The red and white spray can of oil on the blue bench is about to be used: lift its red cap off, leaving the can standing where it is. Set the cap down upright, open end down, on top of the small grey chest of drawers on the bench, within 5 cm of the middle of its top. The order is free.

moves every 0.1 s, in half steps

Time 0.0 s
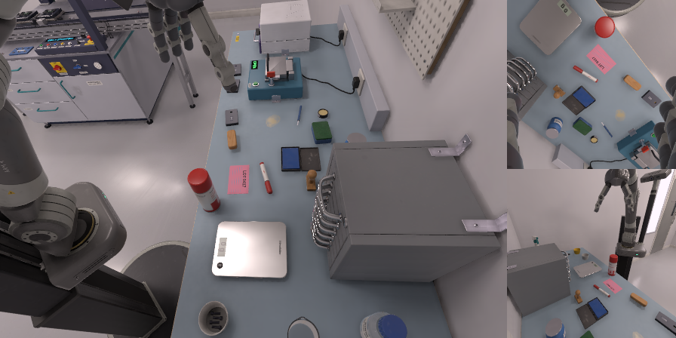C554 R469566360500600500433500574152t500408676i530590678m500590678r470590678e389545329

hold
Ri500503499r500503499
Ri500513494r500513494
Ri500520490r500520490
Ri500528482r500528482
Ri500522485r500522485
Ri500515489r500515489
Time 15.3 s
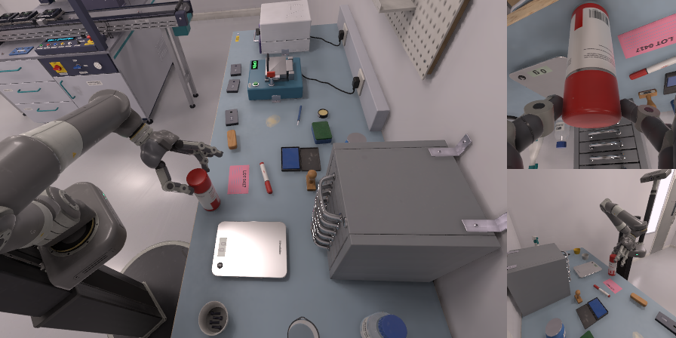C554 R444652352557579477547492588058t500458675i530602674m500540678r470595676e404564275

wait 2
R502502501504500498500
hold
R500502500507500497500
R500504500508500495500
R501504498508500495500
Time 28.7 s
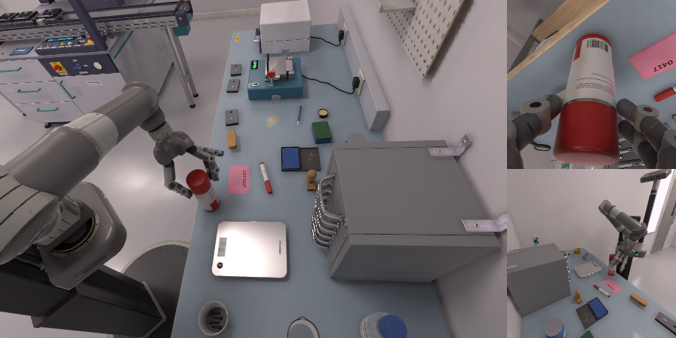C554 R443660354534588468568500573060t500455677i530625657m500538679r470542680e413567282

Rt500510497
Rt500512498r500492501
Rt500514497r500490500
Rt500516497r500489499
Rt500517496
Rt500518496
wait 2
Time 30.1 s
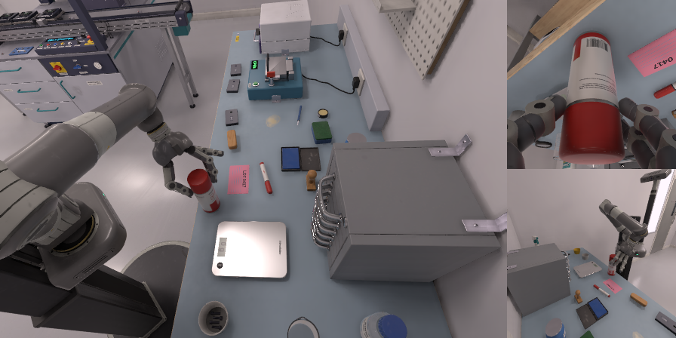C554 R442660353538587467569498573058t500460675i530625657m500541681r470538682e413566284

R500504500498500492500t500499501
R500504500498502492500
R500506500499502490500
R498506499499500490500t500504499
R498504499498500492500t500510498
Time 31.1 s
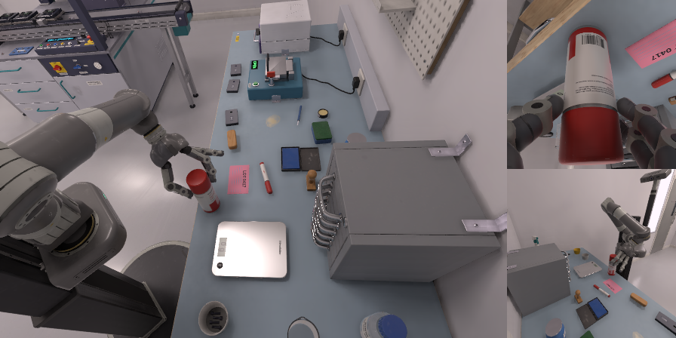C554 R442661354546581464569492572059t500457676i530625657m500539681r470536681e412563289

R500502500501500498500t500511499
Rt500515498
Rt500519497
R501502498t500520496r500491498
Rt500509501i500495504m500501501r500499500
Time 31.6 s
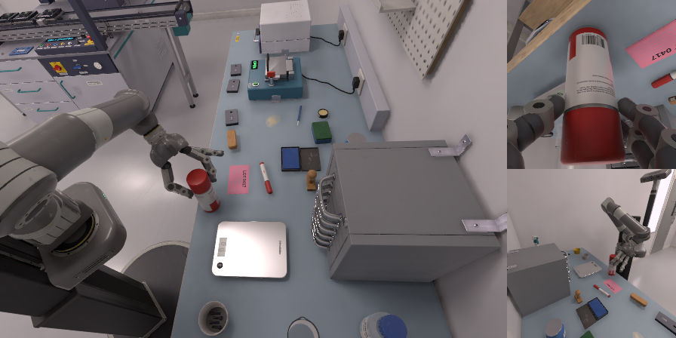C554 R442661354547581464569492572058t500459676i530625657m500541681r470538682e412563289

Rt500486506i500485512m500513501r500517502
Rt500464505i500473518m500535500r500536501
Rt500450499i500471517m500537499r500540499
Rt500461496i500478511m500532496r500536494
Rm500521495r500522494
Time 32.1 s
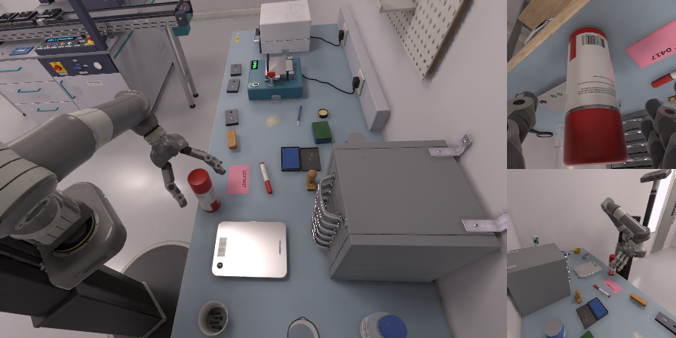C554 R442662354547581464569492572136t500419680i530595676m500578682r470579682e412563289

Rt500487496
Rt500493498
Rt500500498i500495500m500497499r500497499
Rt500504500i500494501r500495500
R500500500502500501500t500504499i500495500r500495500
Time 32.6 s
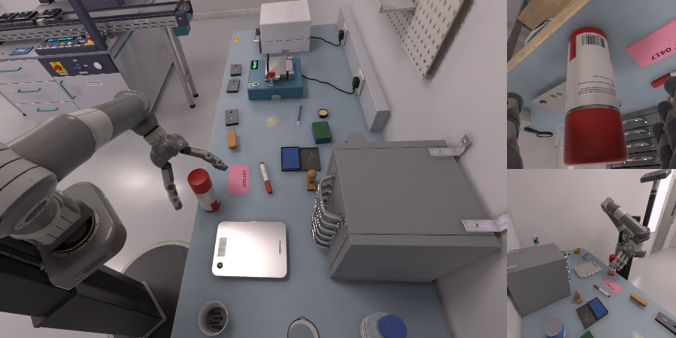C554 R442662354547581464569491572151t500411677i530587678m500586678r470586678e412563289

R500498500502500504500t500503499i500495500m500496500r500495500
R501498498502500504500t500503499i500496500m500495500r500495500
R503498499504500505500t500504500i500495500m500495500r500496500
R503498499506498506500t500504500i500496500m500496500r500496500
R502498497506498506500t500504500i500496500m500496500r500496500
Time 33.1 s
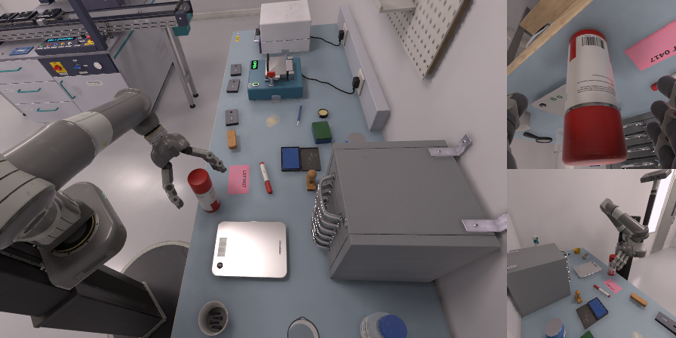C554 R443661354544584468569492572140t500416676i530579678m500579678r470580678e412565285

R502498497506500506500i500496500m500496500r500496500
R504496498507500507500t500503500i500496500m500496500r500496500
R504496498506498509500t500503500i500496500m500496500r500496500e504520467
R503498495508498510500t500504500i500496500m500496500r500496500
R504498498508498510500t500504500i500496500m500496500r500496500
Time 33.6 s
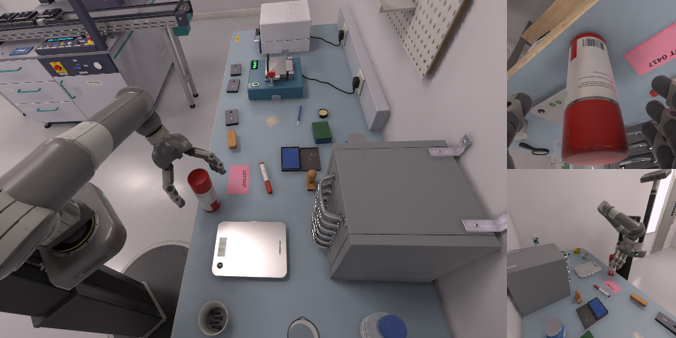C554 R443661353538589474569492572129t500421676i530574678m500573678r470573678e412569277

R504498498506498509500t500504500i500496500m500496500r500496500
R504496498506500509500t500504500i500496500m500496500r500496500
R504498498507500507500t500504500i500496500m500496500r500496500
R504498498507498507500i500496500m500495500r500496500
R502498497506498509500t500504500i500496500m500495500r500496500
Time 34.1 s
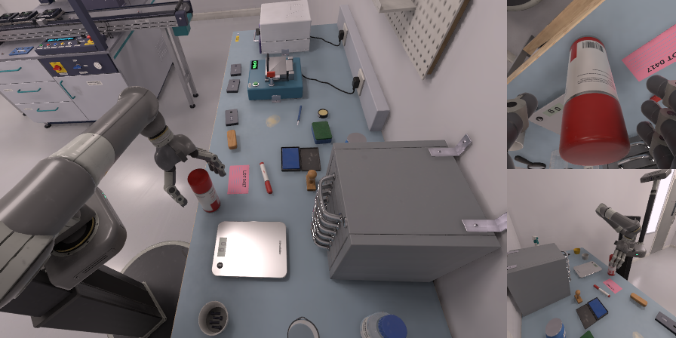C554 R444660352531593481568493573117t500427676i530568678m500568678r470568678e412574270

R502498497506500509500i500496500m500495500r500496500
R504498498507500507500t500504499i500495500m500495500r500496500
R503498499506500506500t500504499i500495500m500495500r500495500
R501498498504500505500t500504500i500495500m500495500r500495500
R501498498502500504500t500504500i500495500m500495500r500495500
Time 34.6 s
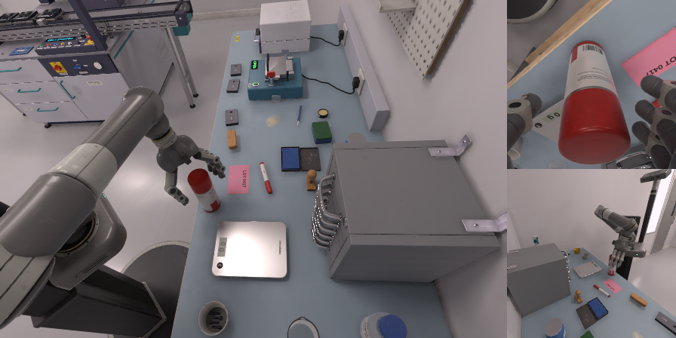C554 R445659352525596486568493573105t500432676i530561678m500560678r470561678e412577265

R501500498502498504500t500504500i500495500m500495500r500495500
Rt500505500i500495500m500495500r500495500
Rt500505500i500495500m500495500r500495500
Rt500505500i500495500m500495500r500495500
Rt500505500i500495500m500495500r500495500
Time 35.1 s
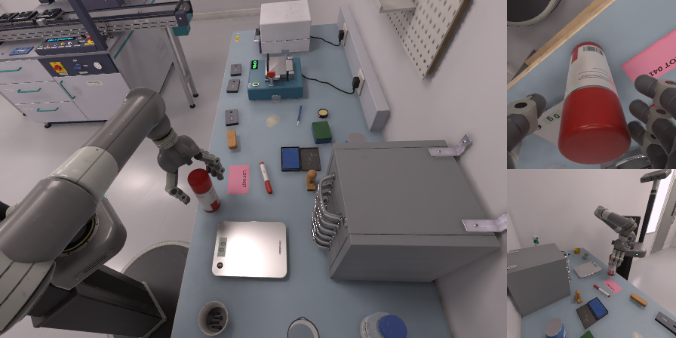C554 R445659352523596487568494573093t500437676i530554678m500553678r470555678e412578264

Rt500505500i500495500m500495500r500495500
Rt500505500i500495500m500495500r500495500
Rt500505500i500495500m500495500r500495500
Rt500505500i500495500m500495500r500495500
Rt500505500i500495500m500495500r500495500
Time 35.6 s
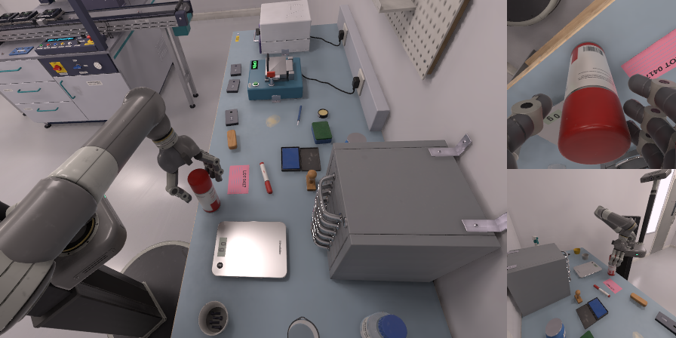C554 R445660352523596487568494573079t500444676i530548678m500547678r470548678e412578264

Rt500505500i500495500m500495500r500495500
Rt500505500i500495500m500495500r500495500
Rt500505500i500495500m500495500r500495500
Rt500505500i500495500m500500499r500495500
Rt500505500i500495500m500501500r500495500
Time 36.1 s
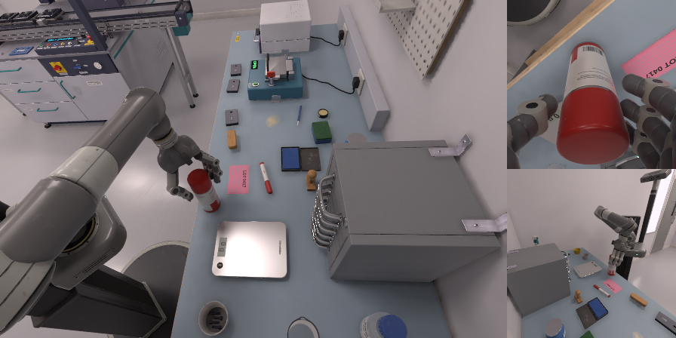C554 R445659352523596487568493573068t500450676i530541678m500542678r470541678e412578264

Rt500505500i500495500r500495500
Rt500505500i500495500r500495500
Rt500505500i500495500r500495500
Rt500505500i500495500r500495500
Rt500505500i500495500r500495500
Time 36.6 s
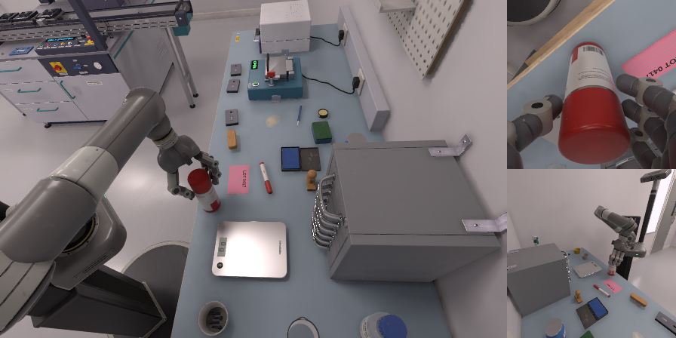C554 R445660352523596487568494573064t500456676i530534678m500544678r470534678e412578264

Rt500500499i500495500r500495500
Rt500499500i500495500r500499500
Ri500495500
Rt500505499i500498499m500498499r500497499
Rt500515497i500495498m500493499r500492498
Rt500524495i500491497m500489499r500488497
Rt500525494i500489497m500488499r500487497
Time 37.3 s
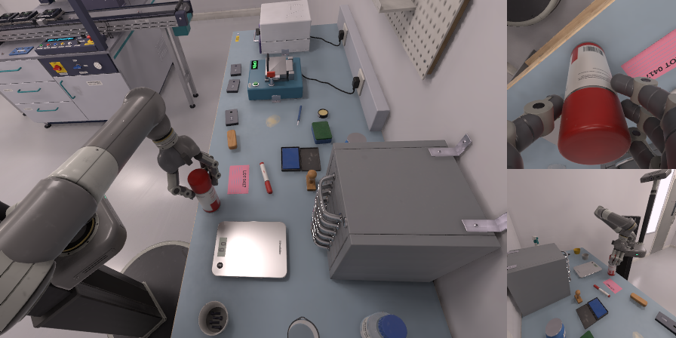C554 R445660352523596487568494573060t500459675i530529678m500542678r470531678e412578264

Ri500488497m500487498r500486496
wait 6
R500498500499502497500
R500500500500502496500
R499500502502500494500
R497502501501500491500
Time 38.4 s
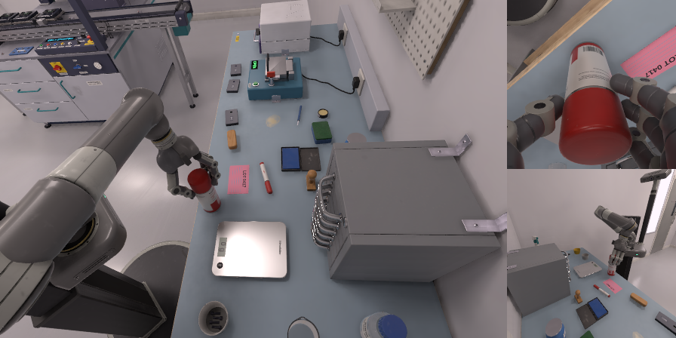C554 R445660352525596487568492573059t500459675i530528678m500542678r470531678e411578264

R499504502500502488500
R499504502501502487500
R500506500501500487500
R500506500503500488500
R500506500502502489500
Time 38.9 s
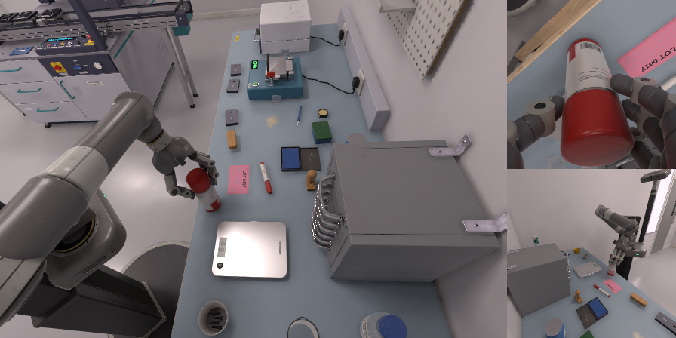C554 R444660352534593487567485572059t500460675i530528678m500542678r470530678e410577264

hold
R502508501502500494500
hold
R503506499
hold
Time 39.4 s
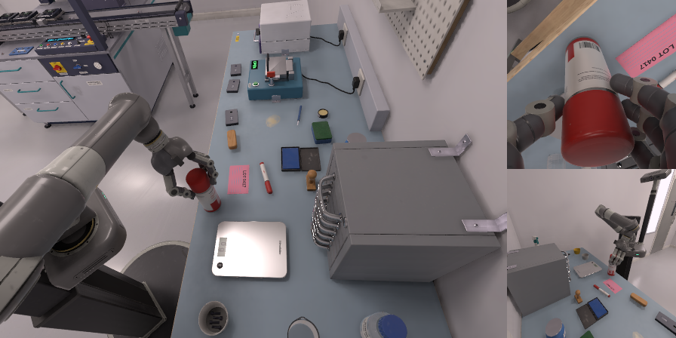C554 R444660352536592487567484572059t500460675i530528678m500542678r470531678e409576264

Rt500517496i500492498m500489498r500490497
R503504499501500498500t500506499i500497499m500496499r500496499
R502502501500500500500t500499500i500501500m500501500r500501500
R502500501499502502500t500498500i500502500m500502500r500502500
Rt500497500i500504500m500504500r500502500
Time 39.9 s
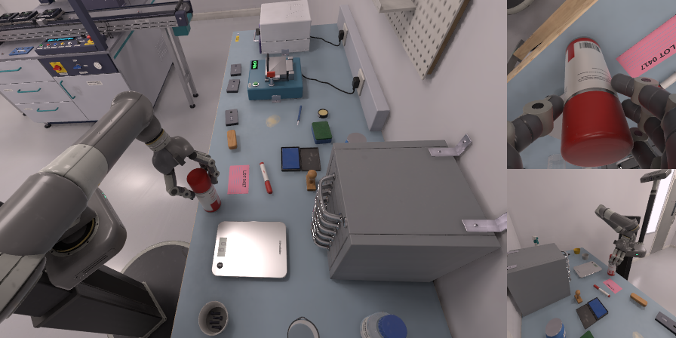C554 R444660352535593486568485572064t500457675i530530678m500544678r470534679e410576265

R501498498500500500500t500497500i500505500m500505500r500503500
Rt500488500i500521500m500512500r500516499
R500500500t500486500i500521500m500511500r500520499
Rt500490501m500506500r500519499
Rt500496501i500508500m500499500r500508500
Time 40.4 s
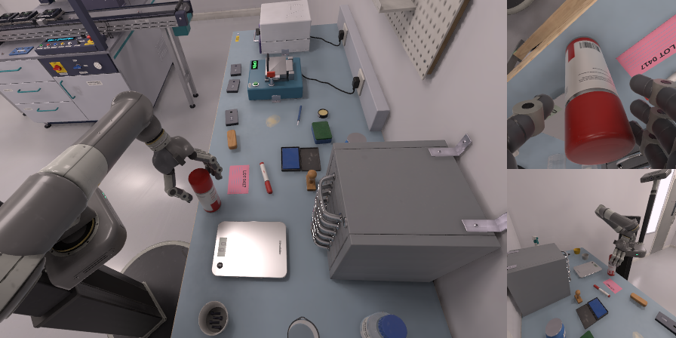C554 R445660352535593486568485572087t500445676i530551678m500555678r470554678e410576265

Rr500501500
Ri500502500m500498500
Rt500495502i500510501m500505501r500509501
Rt500483503i500531499m500518502r500530499
Rt500472502i500557488m500525502r500555490
Rt500471500i500554485m500531499r500556482
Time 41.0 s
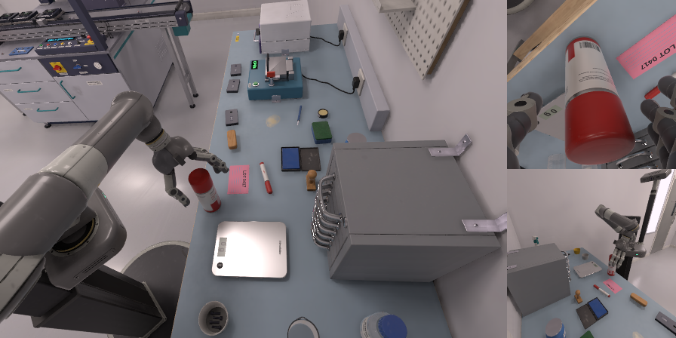C554 R445660352535593486568485572123t500426679i530593675m500573681r470593676e410576265

Rt500477497i500538483m500522497r500535485
Ri500517489r500517489
Rt500492498i500508493r500511492
Rt500496499i500505496m500502500
Rt500503499i500509492m500495500
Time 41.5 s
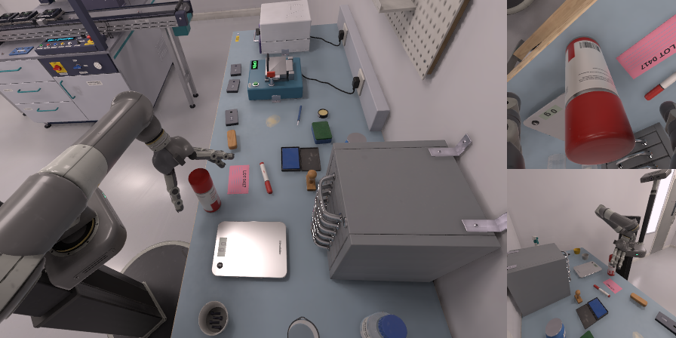C554 R445660352535593486568485572152t500407676i530618663m500591678r470624658e410576265

R500498500498500499500
hold
R500498500498500499500t500503499m500496500
R500498500496498500500t500504500m500495500
R501496503496498500500t500504500m500495500
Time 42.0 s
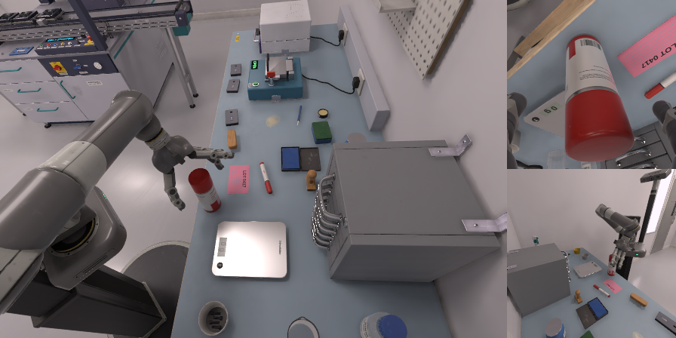C554 R445659352536592484567487573142t500415676i530621661m500581678r470624657e409574266

R501496503497498498500t500504500m500496500e504496509
R500496500495498497500t500503500m500496500e502494511
R500496500493496496500t500503500m500496500
R499494502493496496500t500503500m500496500
R499492502492498497500t500503500m500496500
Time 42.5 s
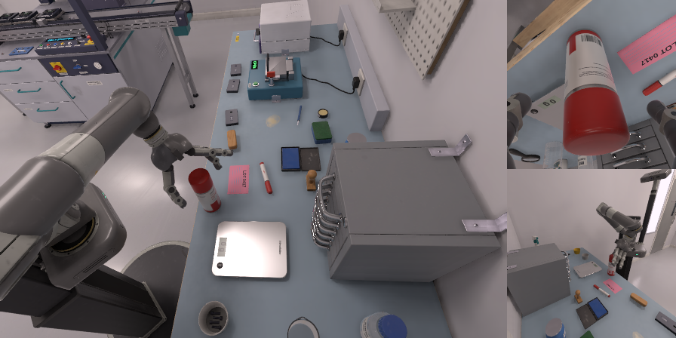C554 R445658352539590480565489575131t500420676i530621661m500575678r470624657e409572270

R500492500492498497500t500503500m500496500
R501494503493496496500t500503500m500496500
R499494502492496495500t500504500m500496500
R500492500490496496500m500496500
R501492503492496497500t500503500m500496500
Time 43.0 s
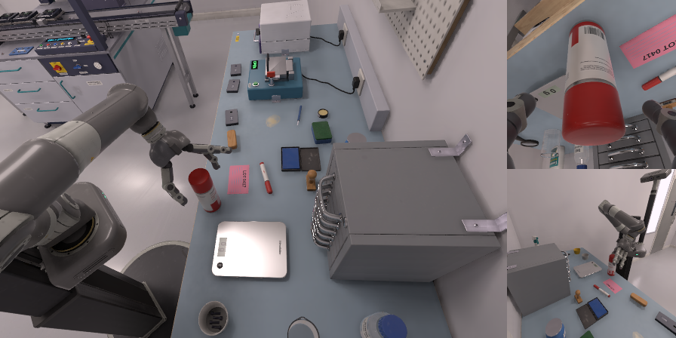C554 R445655352543587475562493578121t500425676i530621661m500569678r470624657e408567275

R502492501493496496500t500503500m500495500
R500494500492496495500t500504500m500495500
R499494502490496496500t500504499m500495500
R499494502492496497500t500504499m500495500
R500494500493496496500t500503500m500495500
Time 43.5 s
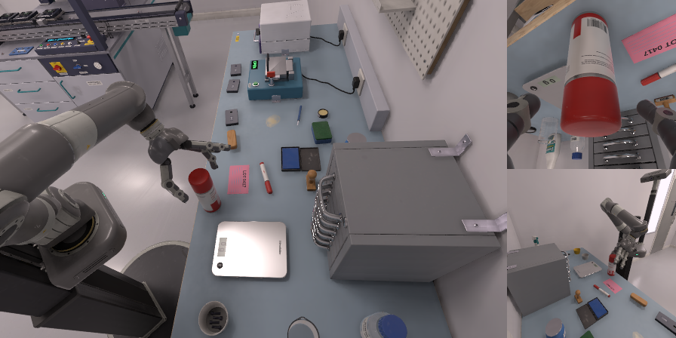C554 R445654352547583470559496581109t500430676i530621661m500562678r470624657e406563280

R500494500493498496500t500504500m500495500
R499494502492498497500t500504500m500495500
R501494503494498498500t500505500m500495500
R500496500495498497500t500505500m500495500
R500496500497498498500t500505500m500495500
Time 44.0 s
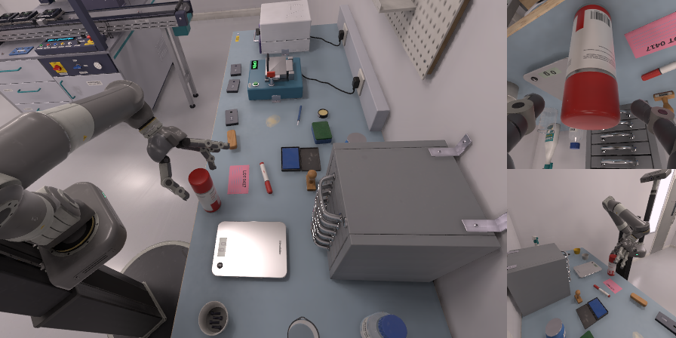C554 R445652352550580466557499582097t500435676i530621661m500555678r470624657e404559284

R500498500497498498500t500504500m500495500
R500498500t500504500m500495500
Rt500505500m500495500
Rt500505500m500495500
Rt500505500m500495500
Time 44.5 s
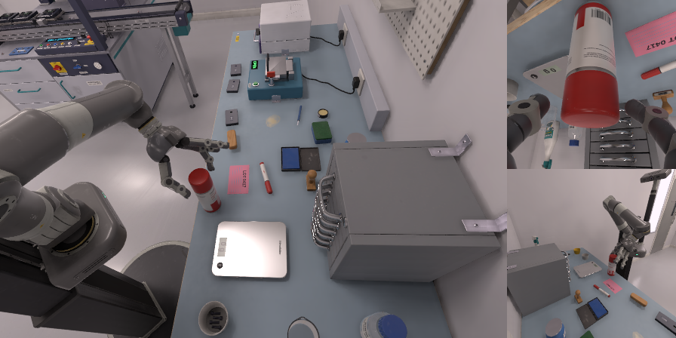C554 R445652352551579466556500583084t500441676i530621661m500548678r470624657e404559285

Rt500504500m500495500
Rt500504500m500495500
Rt500505500m500495500
Rt500505500m500495500
Rt500505500m500495500
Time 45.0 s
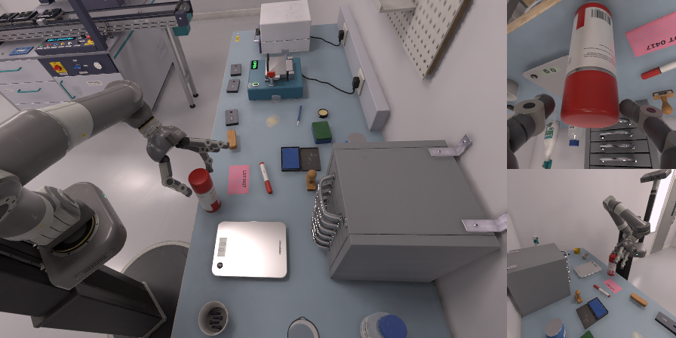C554 R445652352551579466556500583071t500447676i530621661m500541678r470624657e404559285

Rt500505500m500495500
Rt500505500m500495500
Rt500505500m500501500
Rt500505500m500501500
Rt500505500
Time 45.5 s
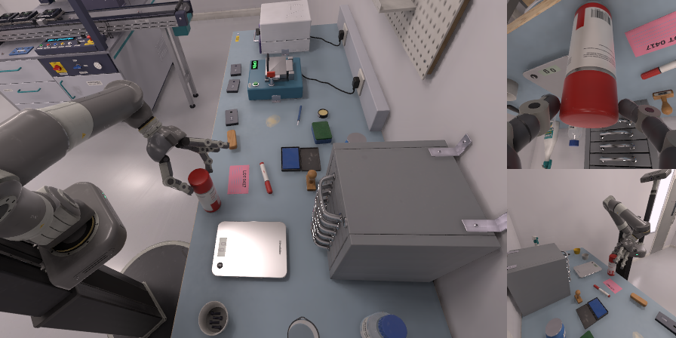C554 R445652353551579466556500583064t500453676i530621661m500541678r470624657e404559285

Rt500505500
Rt500502500m500495499
Rt500505499i500501499m500489498r500497503
Rt500508498i500497502m500483496r500493506
Rt500509499i500493505
Rt500510499i500493505m500484497r500492506
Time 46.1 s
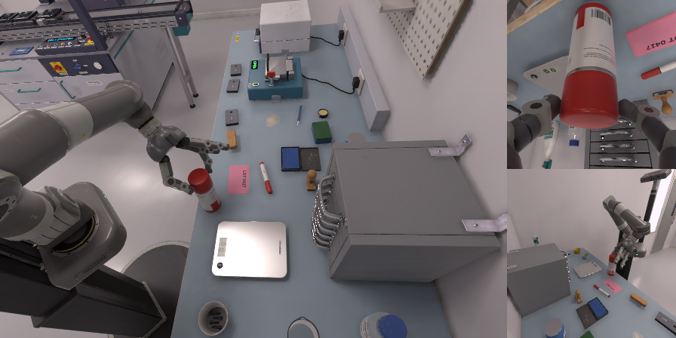C554 R445652352551579466556500583061t500455676i530614666m500539678r470619662e404559285

Ri500496503r500492506
R500498500i500499500r500492506
R500496500i500501499r500492505
R500494500t500510498i500501499r500492505
R500492500r500493504
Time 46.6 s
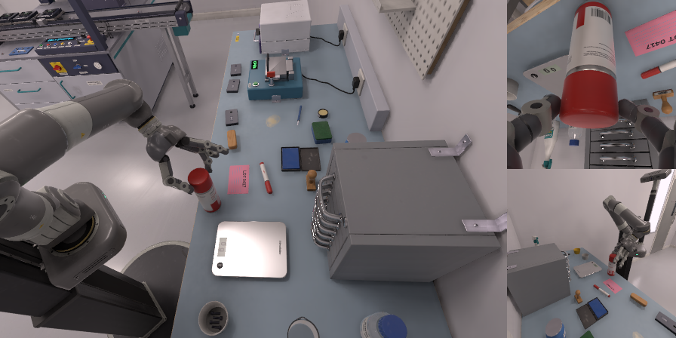C554 R445651352551579466556500583061t500455676i530604673m500539678r470607670e404558285

R500492500r500492504
R500492500
R500492500m500484497r500494503
R500492500r500494503
R501494498
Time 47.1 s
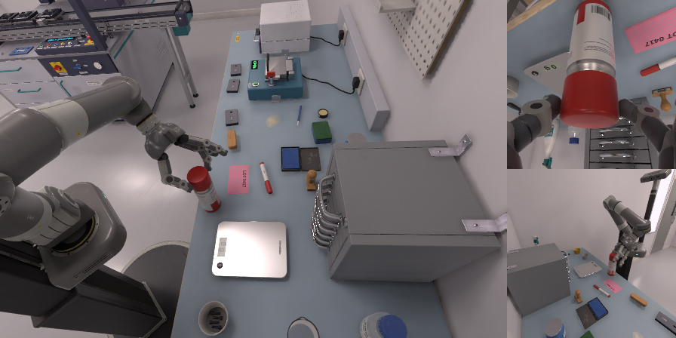C554 R445649353551579466556500583061t500455676i530603673m500539678r470598675e402558285

R501496498
R500496500
hold
hold
hold
R500498500
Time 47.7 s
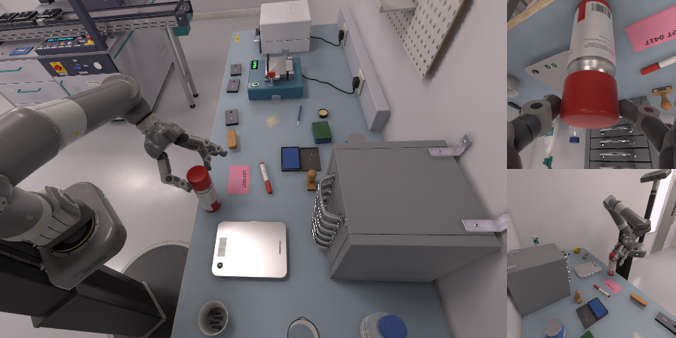C554 R445648352551579466556500583061t500455676i530603673m500539678r470595676e402558284

R500494500
R500486500
R500480500
R500474500e492498495
R500468500e490498494
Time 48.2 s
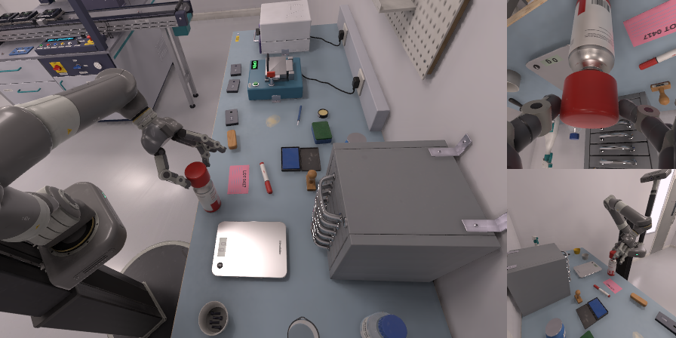C554 R445643352551579466556500583061t500455676i530603673m500539678r470595676e400557283

R500464500
R500458500
R504454498498498499500
R512450496
R520448494
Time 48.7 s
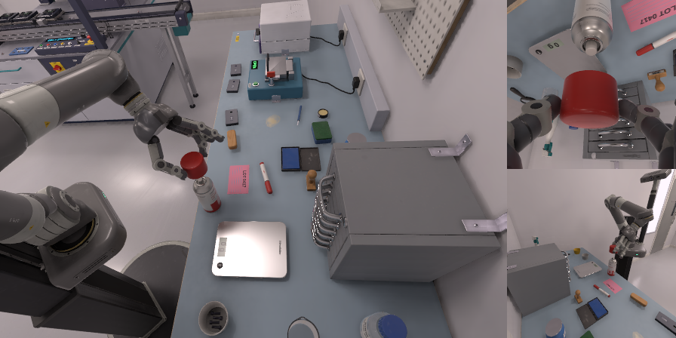C554 R447630352551579466555500583061t500455676i530603673m500539678r470595676e394555280

R529448492500498500500
R537450490500496500500
R545452488498494499500
R552454485498494499500
R558456482498494499500
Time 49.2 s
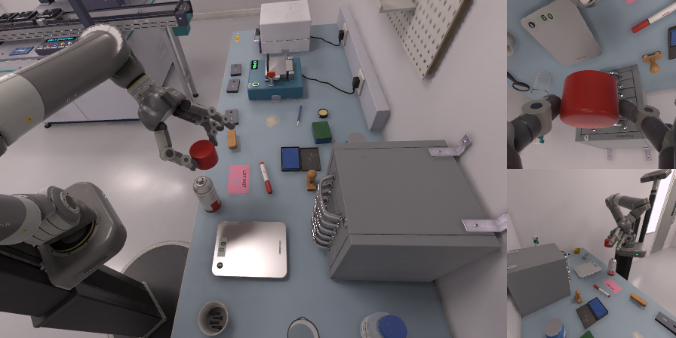C554 R459617349552579468551500586061t500455676i530603673m500539678r470595676e390555278

R565460480500494500500
R569466480500492500500e508508491
R574468480499492497500e513510491
R574470480499492497500
R575472479499490497500
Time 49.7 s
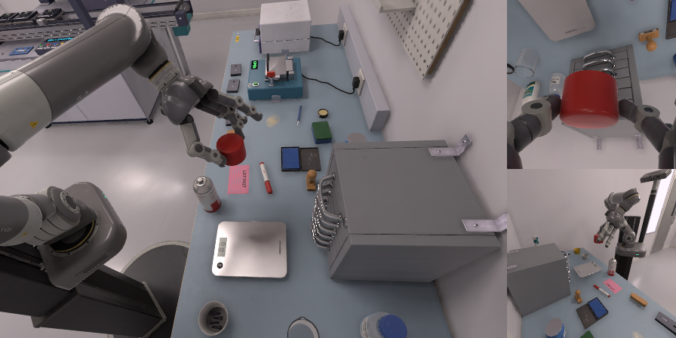C554 R479607343554579472545501589061t500455676i530603673m500539678r470595676e392556276

R577474480501490498500
R580478478501490498500
R583482477499490497500e530516498
R582484476499490497500e534520498
R582486476501490498500e535520501
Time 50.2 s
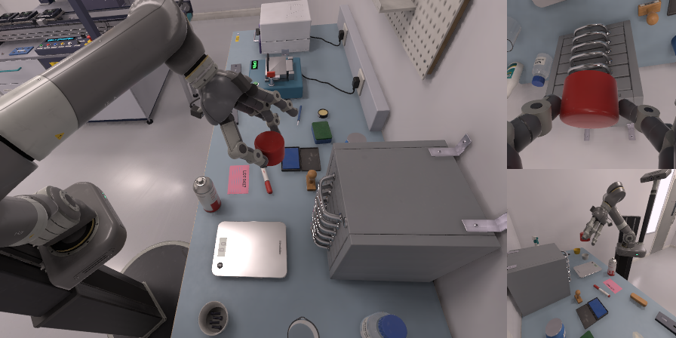C554 R501602336557579477537501593061t500455676i530603673m500539678r470595676e399560276

R582488476501490498500e534520503
R580492478501490498500e538522503
R582494479499490497500e539526506
R581496480499490497500e542528508
R578498481501490498500
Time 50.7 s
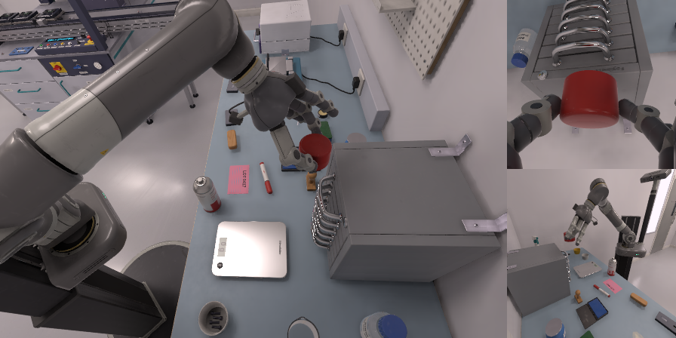C554 R524600330558579482528501596061t500455676i530603673m500539678r470595676e410566279

R577500480501492498500
R574502480499492497500
R572506484499490497500
R570508483501490498500e542536512
R566510482501492498500e543538515
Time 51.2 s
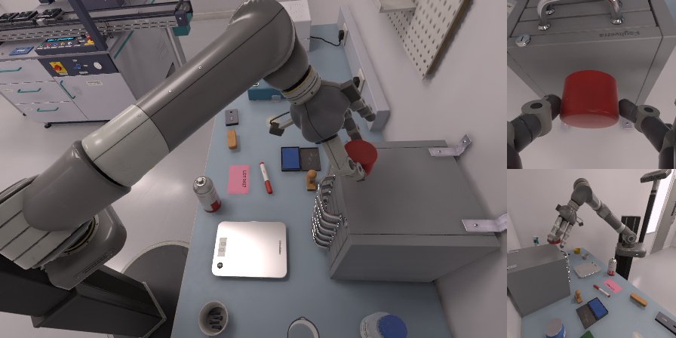C554 R544601324559580488520500598061t500455676i530603673m500539678r470595676e421574283

R563514483499494497500e537534516
R559514485499494497500
R553512486499494497500
R551514487501494498500
R545516488501494498500
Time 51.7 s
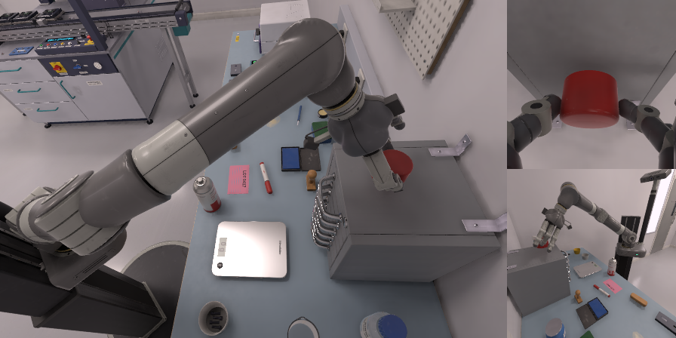C554 R559605320560579491514500599061t500455676i530603673m500539678r470595676e431582290

R540518492
R533518493498496499500
R528516494
R522514495499498497500
R517512496501498498500
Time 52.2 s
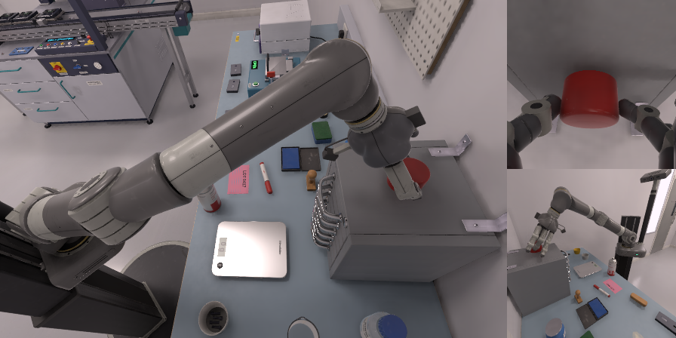C554 R568610318561579493511501599061t500455676i530603673m500539678r470595676e436588296

R511508498
R506504499
R502502501
hold
hold
R500502500
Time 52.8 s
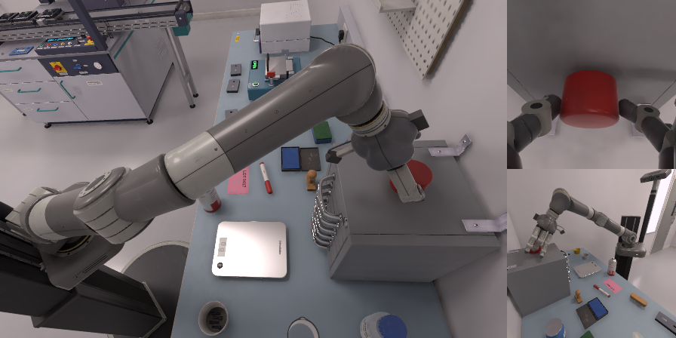C554 R569611318561579493511500599061t500455676i530603673m500539678r470595676e437589296

R500504500
R500506500501500498500
R501508503503500499500
R500508500
R500506500
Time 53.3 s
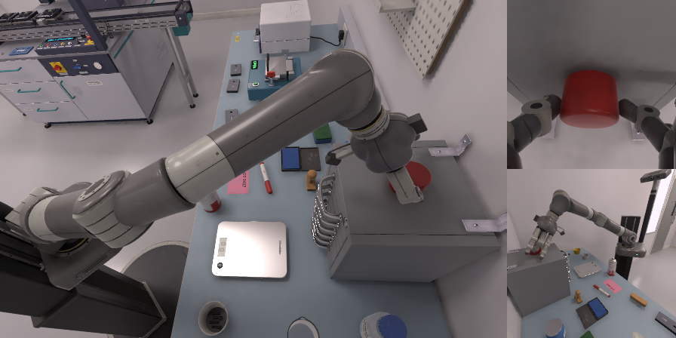C554 R569613318561579494511499599061t500455676i530603673m500539678r470595676e437590295

R498506499503500499500
R498504499
R500502500
hold
R499502502
